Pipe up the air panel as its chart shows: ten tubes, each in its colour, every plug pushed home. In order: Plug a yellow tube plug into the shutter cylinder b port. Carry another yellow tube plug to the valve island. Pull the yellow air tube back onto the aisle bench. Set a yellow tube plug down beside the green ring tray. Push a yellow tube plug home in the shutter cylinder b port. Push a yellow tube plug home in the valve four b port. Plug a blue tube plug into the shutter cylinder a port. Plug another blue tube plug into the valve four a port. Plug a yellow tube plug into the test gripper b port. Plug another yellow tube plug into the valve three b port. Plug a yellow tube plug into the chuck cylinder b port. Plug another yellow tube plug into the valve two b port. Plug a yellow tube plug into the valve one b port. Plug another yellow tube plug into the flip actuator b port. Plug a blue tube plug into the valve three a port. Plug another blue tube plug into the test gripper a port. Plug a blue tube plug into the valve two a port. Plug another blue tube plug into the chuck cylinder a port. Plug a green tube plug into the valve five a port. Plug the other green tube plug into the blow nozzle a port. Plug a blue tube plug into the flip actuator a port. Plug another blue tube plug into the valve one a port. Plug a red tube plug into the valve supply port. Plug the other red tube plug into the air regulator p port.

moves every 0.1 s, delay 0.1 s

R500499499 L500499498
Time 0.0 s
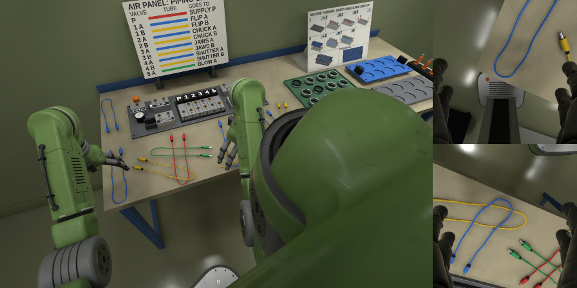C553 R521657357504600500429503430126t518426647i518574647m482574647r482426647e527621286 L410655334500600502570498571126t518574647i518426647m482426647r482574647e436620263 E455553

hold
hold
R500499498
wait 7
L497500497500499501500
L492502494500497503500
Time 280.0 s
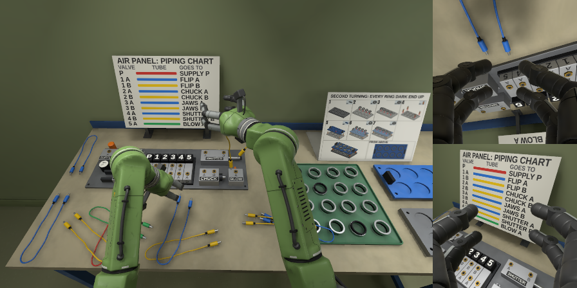C546 R501596380448519583585501553060t519462647i518538647m482538647r482462647e548617258 L459657345513593534408499540030t518523647i518477646m482477646r482523646e452630255 E500546

hold
hold
Rm500500499
hold
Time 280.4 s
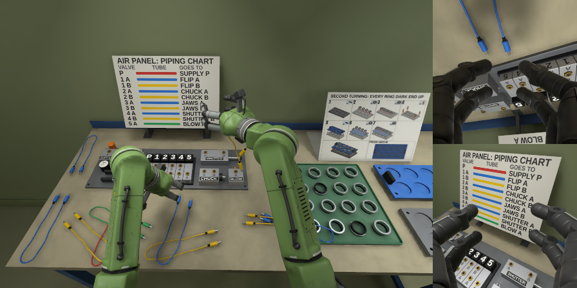C546 R501596380448519583585501553060t519462647i518538647m482538647r482462647e548617258 L459657345513593534408499540030t518523647i518477646m482477646r482523646e452630255 E500546

Rm500500499
hold
hold
hold
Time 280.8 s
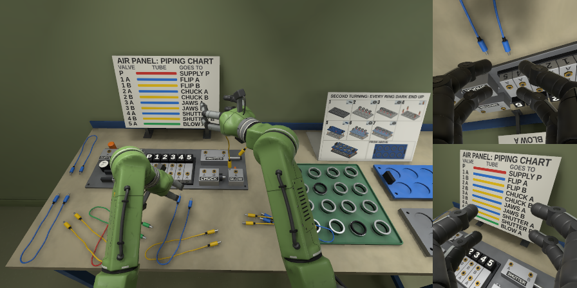C546 R501596380448519583585501553060t519462647i518538647m482538646r482462647e548617258 L459657345513593534408499540030t518523647i518477646m482477646r482523646e452630255 E500546

hold
hold
hold
hold
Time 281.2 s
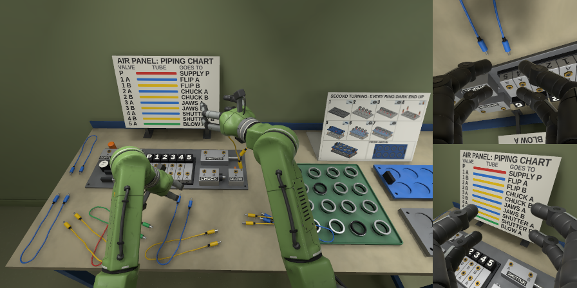C546 R501596380448519583585501553060t519462647i518538647m482538646r482462647e548617258 L459657345513593534408499540030t518523647i518477646m482477646r482523646e452630255 E500546

hold
hold
Rm500500501
hold
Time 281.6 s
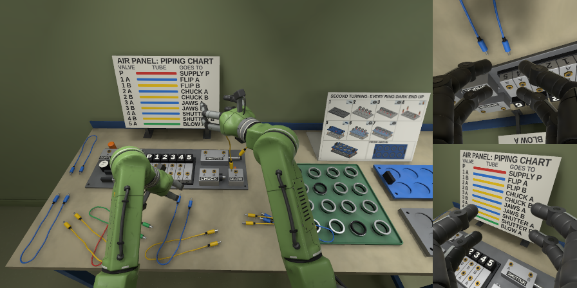C546 R501596380448519583585501553060t519462647i518538647m482538646r482462647e548617258 L459657345513593534408499540030t518523647i518477646m482477646r482523646e452630255 E500546

hold
hold
hold
hold
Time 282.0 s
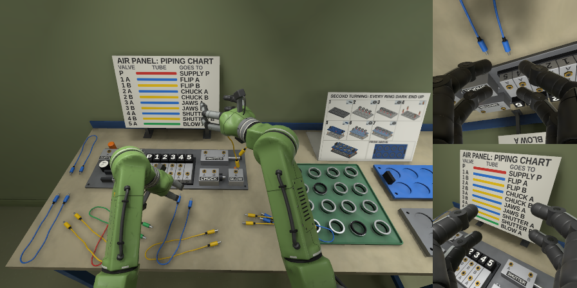C546 R501596380448519583585501553060t519462647i518538647m482538647r482462647e548617258 L459657345513593534408499540030t518523647i518477646m482477646r482523646e452630255 E500546

hold
Rm500500499
hold
hold
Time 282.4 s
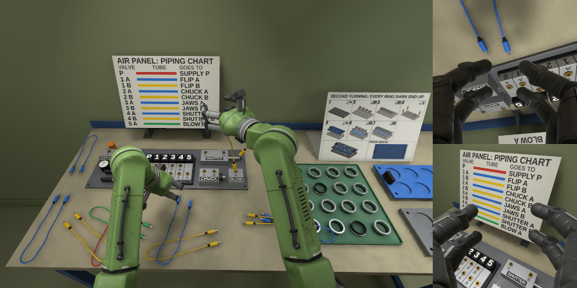C546 R501596380448519583585501553060t519462647i518538647m482538647r482462647e548617258 L459657345513593534408499540030t518523647i518477646m482477646r482523646e452630255 E500546

hold
hold
hold
hold
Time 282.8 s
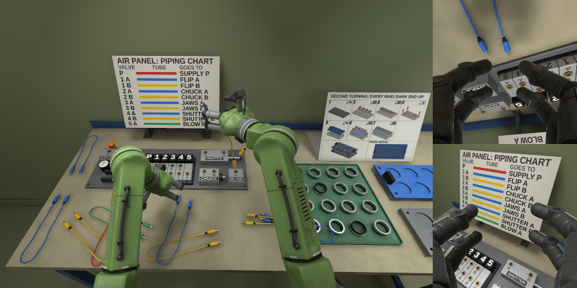C546 R501596380448519583585501553060t519462647i518538647m482538646r482462647e548617258 L459657345513593534408499540030t518523647i518477646m482477646r482523646e452630255 E500546

hold
hold
hold
hold
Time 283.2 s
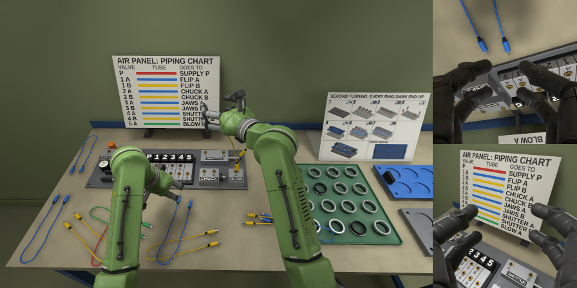C546 R501596380448519583585501553060t519462647i518538647m482538646r482462647e548617258 L459657345513593534408499540030t518523647i518477646m482477646r482523646e452630255 E500546

hold
Rm500500501
hold
hold
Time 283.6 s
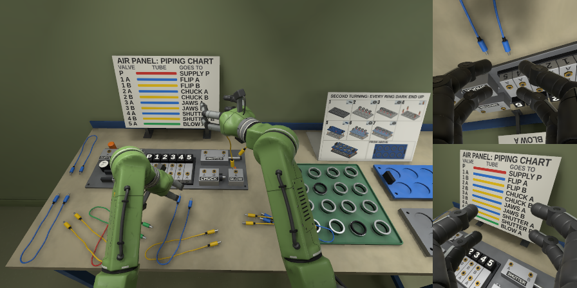C546 R501596380448519583585501553060t519462647i518538647m482538647r482462647e548617258 L459657345513593534408499540030t518523647i518477646m482477646r482523646e452630255 E500546

hold
hold
hold
hold
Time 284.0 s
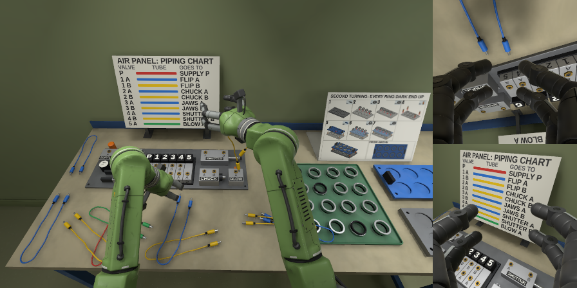C546 R501596380448519583585501553060t519462647i518538647m482538647r482462647e548617258 L459657345513593534408499540030t518523647i518477646m482477646r482523646e452630255 E500546

Rm500500499
hold
hold
hold
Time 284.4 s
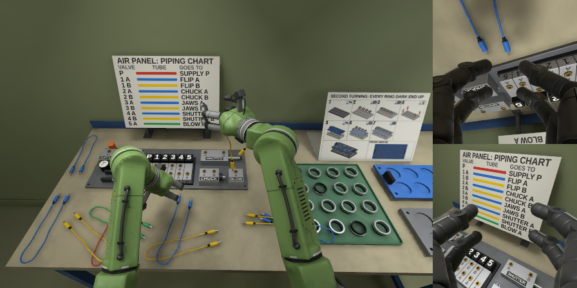C546 R501596380448519583585501553060t519462647i518538647m482538646r482462647e548617258 L459657345513593534408499540030t518523647i518477646m482477646r482523646e452630255 E500546

Rm500501500
hold
hold
hold
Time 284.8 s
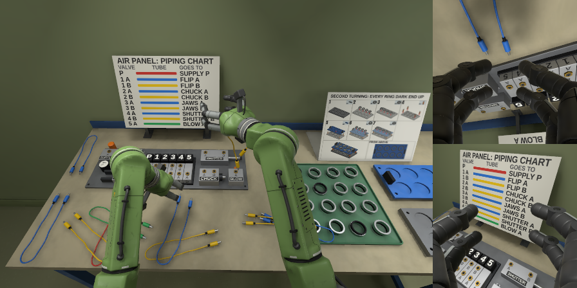C546 R501596380448519583585501553060t519462647i518538647m482538646r482462647e548617258 L459657345513593534408499540030t518523647i518477646m482477646r482523646e452630255 E500546

hold
hold
hold
hold
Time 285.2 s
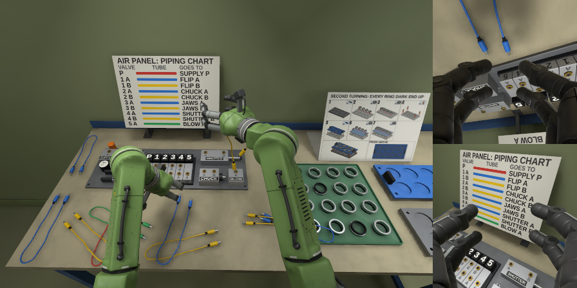C546 R501596380448519583585501553060t519462647i518538647m482538646r482462647e548617258 L459657345513593534408499540030t518523647i518477646m482477646r482523646e452630255 E500546

hold
hold
Rm500500501
hold
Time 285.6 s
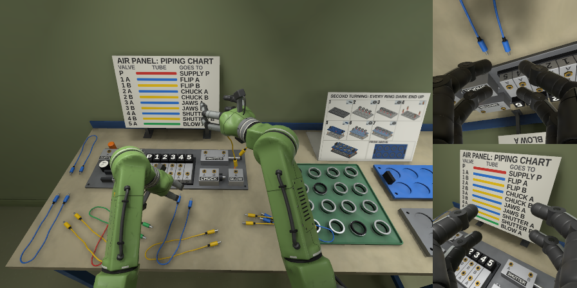C546 R501596380448519583585501553060t519462647i518538647m482538646r482462647e548617258 L459657345513593534408499540030t518523647i518477646m482477646r482523646e452630255 E500546

hold
Rm500499500
hold
hold
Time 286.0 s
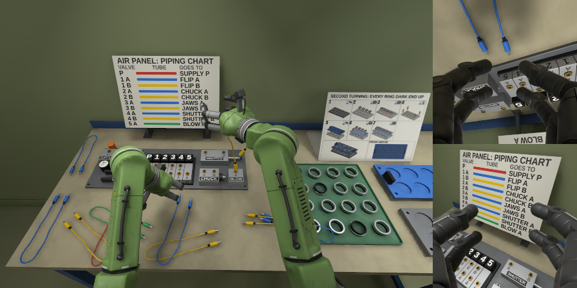C546 R501596380448519583585501553060t519462647i518538647m482538647r482462647e548617258 L459657345513593534408499540030t518523647i518477646m482477646r482523646e452630255 E500546

hold
hold
hold
Rm500500499
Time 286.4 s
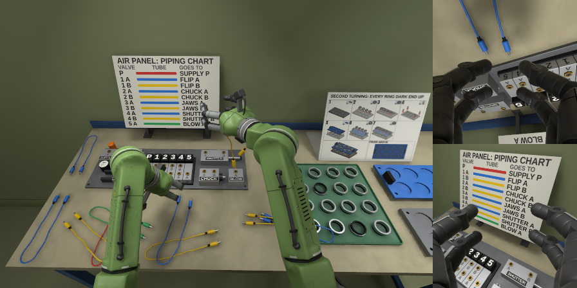C546 R501596380448519583585501553060t519462647i518538647m482538647r482462647e548617258 L459657345513593534408499540030t518523647i518477646m482477646r482523646e452630255 E500546

hold
hold
hold
hold
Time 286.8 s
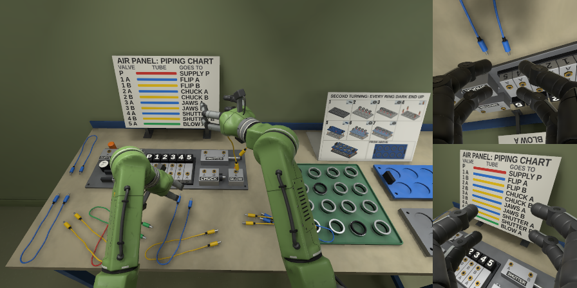C546 R501596380448519583585501553060t519462647i518538647m482538646r482462647e548617258 L459657345513593534408499540030t518523647i518477646m482477646r482523646e452630255 E500546

hold
hold
hold
Rm500500501
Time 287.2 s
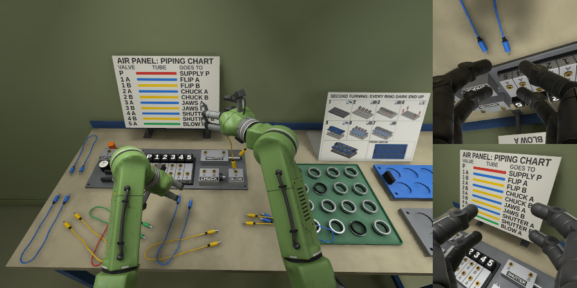C546 R501596380448519583585501553060t519462647i518538647m482538646r482462647e548617258 L459657345513593534408499540030t518523647i518477646m482477646r482523646e452630255 E500546

hold
hold
hold
hold
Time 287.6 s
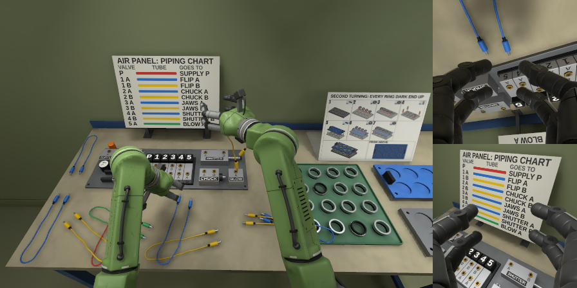C546 R501596380448519583585501553060t519462647i518538647m482538647r482462647e548617258 L459657345513593534408499540030t518523647i518477646m482477646r482523646e452630255 E500546

hold
hold
hold
hold
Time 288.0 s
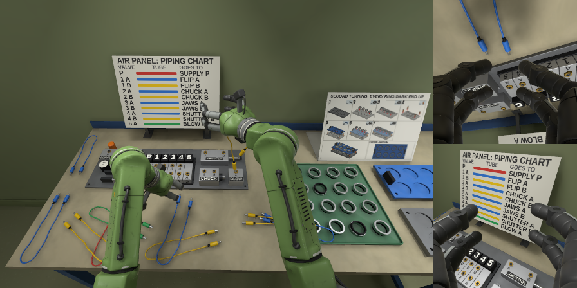C546 R501596380448519583585501553060t519462647i518538647m482538647r482462647e548617258 L459657345513593534408499540030t518523647i518477646m482477646r482523646e452630255 E500546

Rm500500499
hold
hold
hold
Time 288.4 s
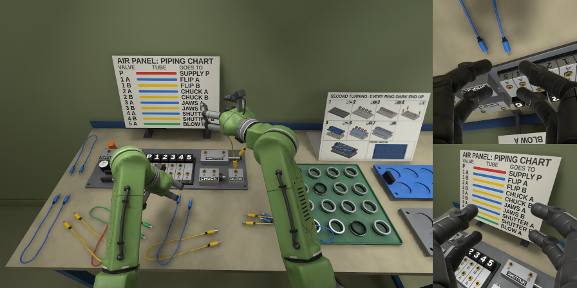C546 R501596380448519583585501553060t519462647i518538647m482538646r482462647e548617258 L459657345513593534408499540030t518523647i518477646m482477646r482523646e452630255 E500546

hold
hold
hold
hold
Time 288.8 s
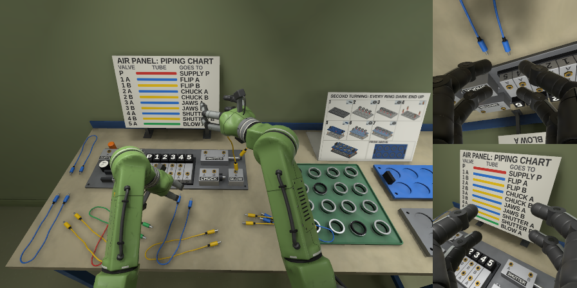C546 R501596380448519583585501553060t519462647i518538647m482538646r482462647e548617258 L459657345513593534408499540030t518523647i518477646m482477646r482523646e452630255 E500546

Rm500500501
hold
hold
hold
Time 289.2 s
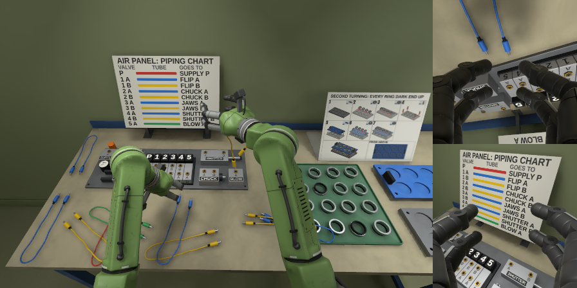C546 R501596380448519583585501553060t519462647i518538647m482538647r482462647e548617258 L459657345513593534408499540030t518523647i518477646m482477646r482523646e452630255 E500546

hold
hold
hold
hold
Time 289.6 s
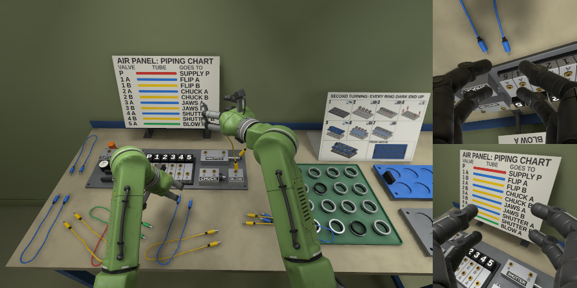C546 R501596380448519583585501553060t519462647i518538647m482538647r482462647e548617258 L459657345513593534408499540030t518523647i518477646m482477646r482523646e452630255 E500546

hold
Rm500500499
hold
hold
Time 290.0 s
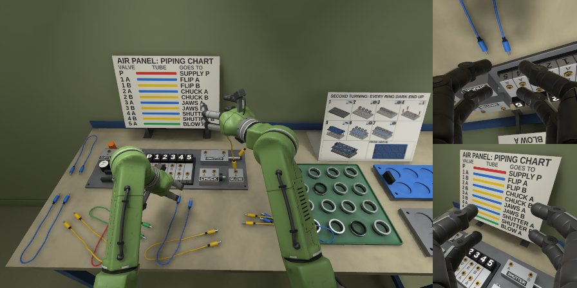C546 R501596380448519583585501553060t519462647i518538647m482538647r482462647e548617258 L459657345513593534408499540030t518523647i518477646m482477646r482523646e452630255 E500546

Rm500501500
hold
hold
hold
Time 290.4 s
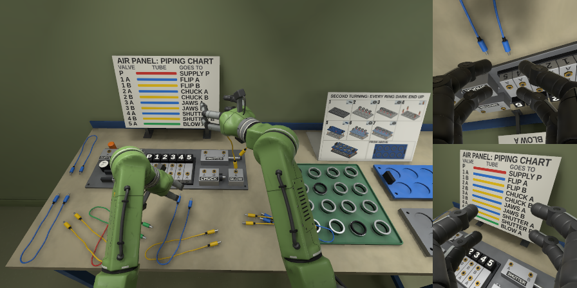C546 R501596380448519583585501553060t519462647i518538647m482538646r482462647e548617258 L459657345513593534408499540030t518523647i518477646m482477646r482523646e452630255 E500546

hold
hold
hold
hold
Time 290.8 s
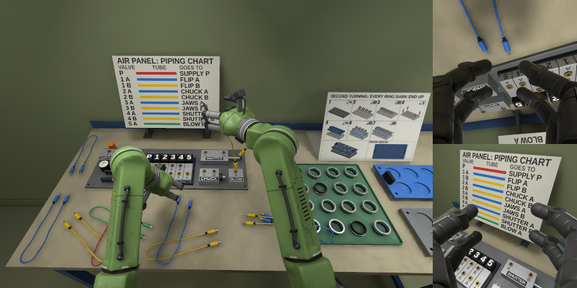C546 R501596380448519583585501553060t519462647i518538647m482538646r482462647e548617258 L459657345513593534408499540030t518523647i518477646m482477646r482523646e452630255 E500546

hold
hold
hold
hold
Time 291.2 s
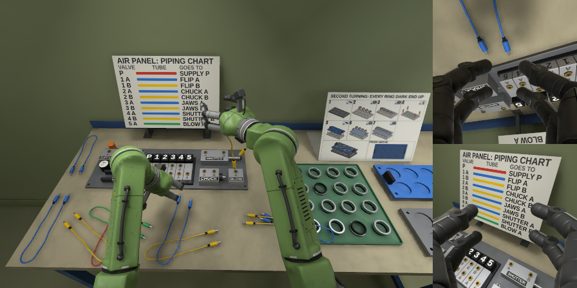C546 R501596380448519583585501553060t519462647i518538647m482538646r482462647e548617258 L459657345513593534408499540030t518523647i518477646m482477646r482523646e452630255 E500546

hold
Rm500500501
hold
hold
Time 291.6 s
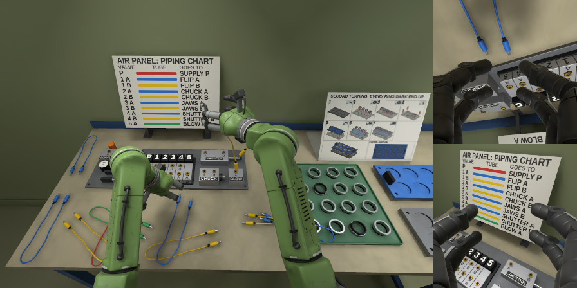C546 R501596380448519583585501553060t519462647i518538647m482539647r482462647e548617258 L459657345513593534408499540030t518523647i518477646m482477646r482523646e452630255 E500546

hold
hold
hold
Rm500499499
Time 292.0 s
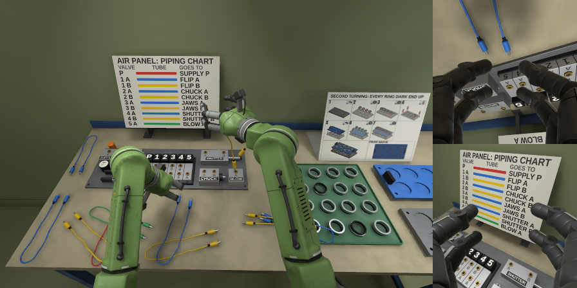C546 R501596380448519583585501553060t519462647i518538647m482538647r482462647e548617258 L459657345513593534408499540030t518523647i518477646m482477646r482523646e452630255 E500546

hold
hold
hold
Rm500501500
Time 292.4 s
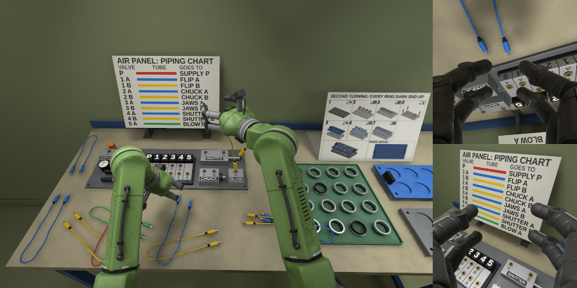C546 R501596380448519583585501553060t519462647i518538647m482537646r482462647e548617258 L459657345513593534408499540030t518523647i518477646m482477646r482523646e452630255 E500546

hold
hold
hold
hold
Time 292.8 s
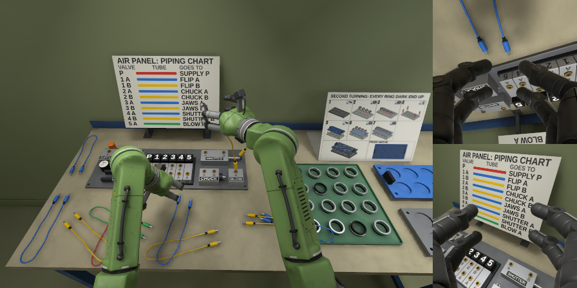C546 R501596380448519583585501553060t519462647i518538647m482538646r482462647e548617258 L459657345513593534408499540030t518523647i518477646m482477646r482523646e452630255 E500546

hold
hold
hold
hold
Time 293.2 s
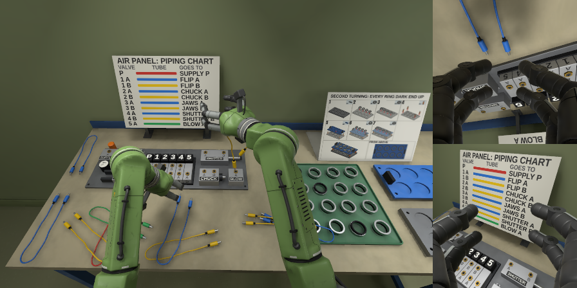C546 R501596380448519583585501553060t519462647i518538647m482538646r482462647e548617258 L459657345513593534408499540030t518523647i518477646m482477646r482523646e452630255 E500546

hold
hold
hold
Rm500501501
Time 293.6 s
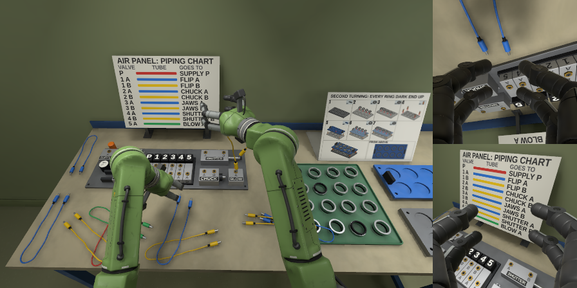C546 R501596380448519583585501553060t519462647i518538647m482538646r482462647e548617258 L459657345513593534408499540030t518523647i518477646m482477646r482523646e452630255 E500546

hold
hold
hold
hold
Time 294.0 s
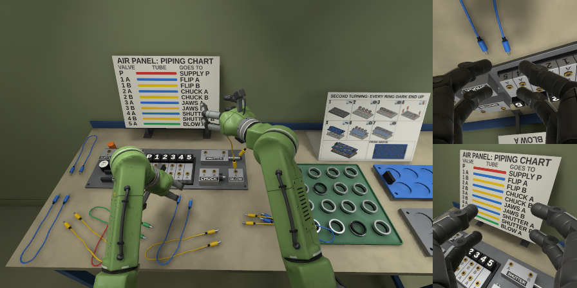C546 R501596380448519583585501553060t519462647i518538647m482539647r482462647e548617258 L459657345513593534408499540030t518523647i518477646m482477646r482523646e452630255 E500546

hold
Rm500499499
hold
hold
